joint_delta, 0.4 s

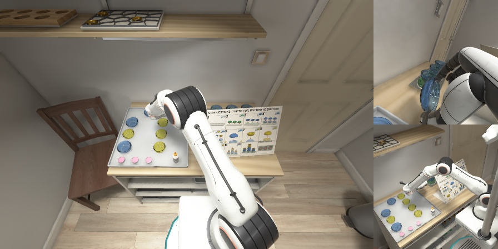R joints -32 53 84 -98 92 128, 727 119 114, 41 -37 -83, 14 -88 46, 55, tips 21 14 176, 21 116 178, 9 63 90, -14 60 80, -31 59 73. Torso joints 586. Base. Head 0 50. Camera 19 158 828, 64 0 -77, 0 -100 0

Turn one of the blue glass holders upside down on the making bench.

R512532439540548585485t501512500i501487499m500500500r500500500l501499501 B500500500
